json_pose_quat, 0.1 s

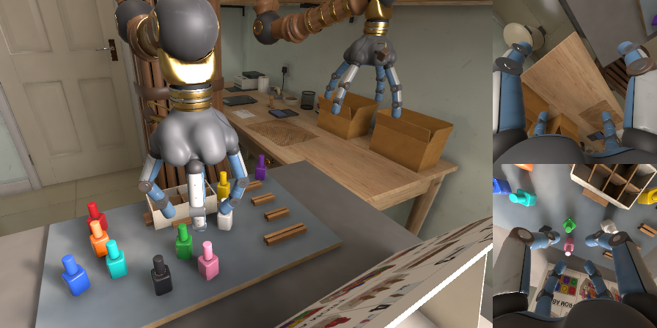R 670 -351 143, 2 -1 -100, 50 87 0, 73, tips 0 -51 179, 41 0 179, 0 41 179, -40 0 179. L 599 222 217, 0 -1 -100, 0 -100 1, 195, tips 0 110 179, 110 0 179, 0 -110 179, -110 0 179. Camera 1020 -528 445, -68 54 -49, 61 79 2
{"right": {"position": [0.670, -0.351, 0.143], "rotation": [0.011, 0.257, 0.966, -0.001], "gripper": 0.073, "thumb": [0.000, -0.051, 0.179], "index": [0.041, 0.000, 0.179], "middle": [0.000, 0.041, 0.179], "ring": [-0.040, 0.000, 0.179]}, "left": {"position": [0.599, 0.222, 0.217], "rotation": [0.003, 1.000, -0.001, 0.002], "gripper": 0.195, "thumb": [0.000, 0.110, 0.179], "index": [0.110, 0.000, 0.179], "middle": [0.000, -0.110, 0.179], "ring": [-0.110, 0.000, 0.179]}}

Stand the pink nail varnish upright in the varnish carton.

{"right": {"position": [0.686, -0.357, 0.140], "rotation": [0.007, 0.274, 0.962, 0.000], "gripper": 0.050, "thumb": [0.000, -0.037, 0.179], "index": [0.028, 0.000, 0.179], "middle": [0.000, 0.028, 0.179], "ring": [-0.028, 0.000, 0.179]}, "left": {"position": [0.599, 0.222, 0.218]}}
